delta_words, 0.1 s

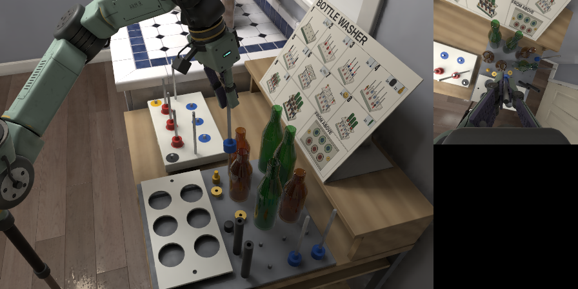R 29 445 587, 28 96 1, 56 -16 -81, 6. Base. Camera 1582, 0 70 71, 100 -1 0

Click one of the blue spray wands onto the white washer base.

R left 17 down 9 away 64 tipaway 1 close 6 B500500500
